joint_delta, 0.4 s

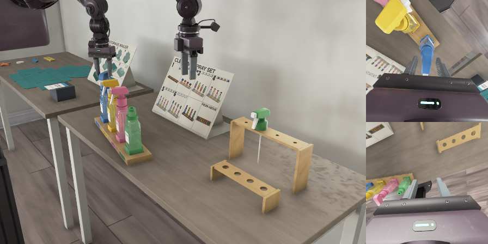R joints 119 59 -127 100 -76 12 -37, 475 -347 364, -1 0 -100, -27 -96 0, 50. L joints 109 36 -138 105 -51 5 -173, 453 208 249, 0 0 -100, -54 84 0, 48. Torso joints 942. Base. Camera -249 -1205 679, 58 71 -40, 77 -63 0

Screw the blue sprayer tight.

R500499500499500500500500 L506541566521425503738500 B500500500
